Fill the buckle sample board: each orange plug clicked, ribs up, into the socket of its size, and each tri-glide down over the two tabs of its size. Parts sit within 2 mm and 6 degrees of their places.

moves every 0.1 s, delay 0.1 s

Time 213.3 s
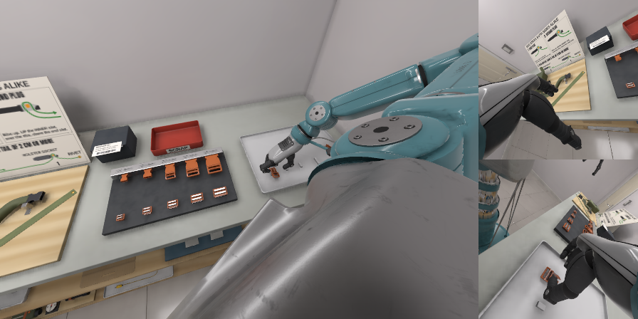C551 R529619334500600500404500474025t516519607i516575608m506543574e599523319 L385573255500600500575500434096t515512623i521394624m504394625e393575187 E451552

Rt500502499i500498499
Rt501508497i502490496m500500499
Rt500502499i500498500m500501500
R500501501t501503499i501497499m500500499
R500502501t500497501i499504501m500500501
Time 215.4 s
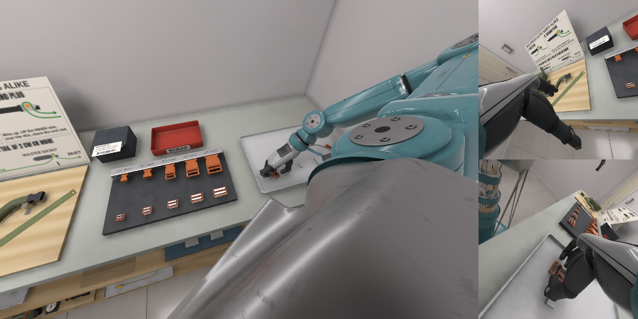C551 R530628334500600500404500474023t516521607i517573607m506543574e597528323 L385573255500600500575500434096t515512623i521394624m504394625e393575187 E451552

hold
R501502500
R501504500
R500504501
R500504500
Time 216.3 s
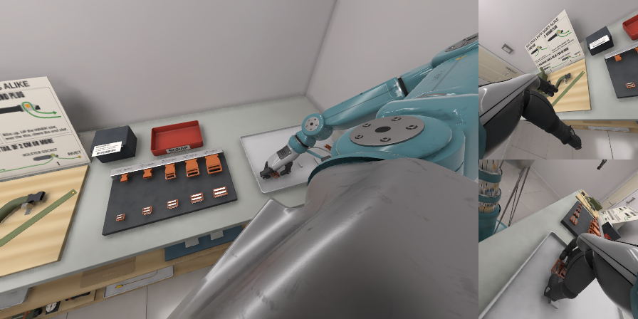C551 R530630334500600500404500474023t516521607i517573607m506543574e596529324 L385573255500600500575500434096t515512623i521394624m504394625e393575187 E451552

hold
R500500500t501505500i501495500
hold
Ri501495500
Rt500503500i500495500
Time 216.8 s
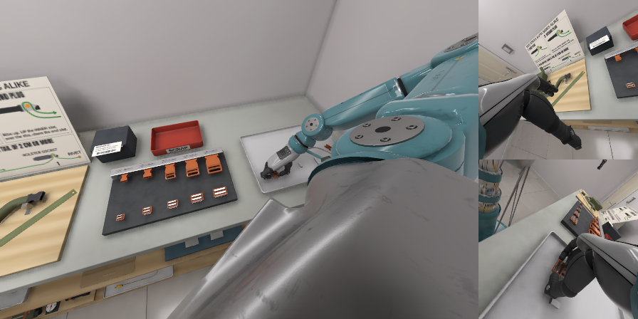C551 R530630334500600500404500474016t517525607i517568607m506543574e596529324 L385573255500600500575500434096t515512623i521394624m504394625e393575187 E451552

Ri500495500
Rt500502500i500495500
Rt500499499i500499499
Rt500502499i500497499m500500497
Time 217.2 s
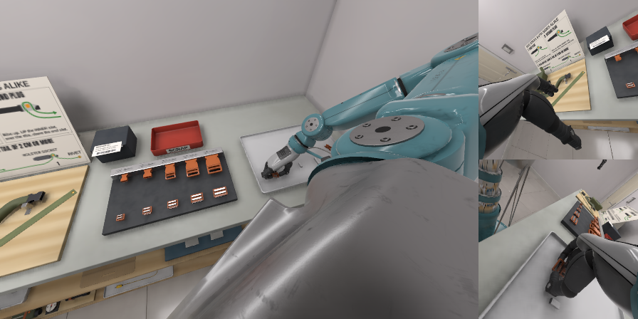C551 R530630334500600500404500474012t517526607i518564608m506543574e596529324 L385573255500600500575500434096t515512623i521394624m504394625e393575187 E451552

hold
Rm500500497
Rt500502500i500497500m500500497
Rt501502500m500500497
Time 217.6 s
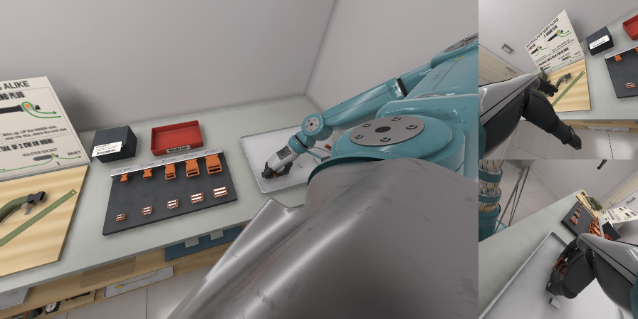C551 R530630334500600500404500474009t517528606i518562607m506543571e596529324 L385573255500600500575500434096t515512623i521394624m504394625e393575187 E451552

Rm500500497
Rt501503499i501498499m500500497
R502500499i500497499m500501498
R503500498
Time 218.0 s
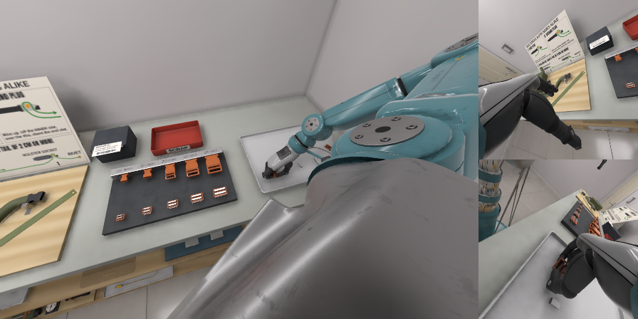C551 R530630334500600500404500474006t518531606i518559607m506544567e596529323 L385573255500600500575500434096t515512623i521394624m504394625e393575187 E451552

R504500497t500502500
R505500497i500498500
R506500497
R507501497m500500501
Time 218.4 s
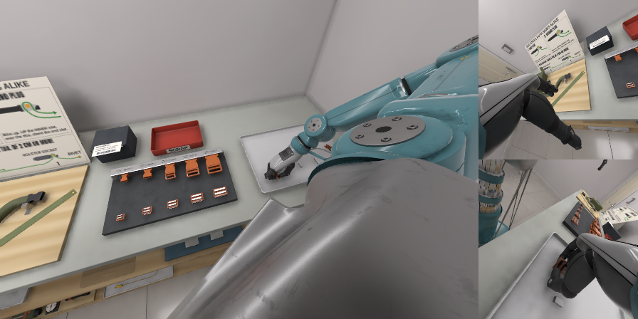C551 R533630333500600500404500474003t518533606i519557607m506544566e597528322 L385573255500600500575500434096t515512623i521394624m504394625e393575187 E451552

R506501497t500501500
R504500498i500499500
R503501498
Rt500501500i500498500m500500501
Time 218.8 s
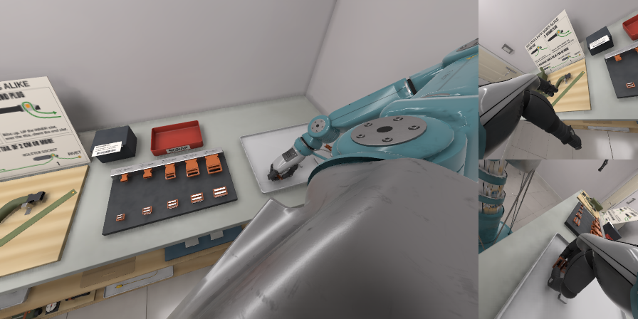C551 R534630332500600500404500474002t518534606i519557607m506544567e598528321 L385573255500600500575500434096t515512623i521394624m504394625e393575187 E451552

hold
Rt500501500
Rt500502500i500497499
hold
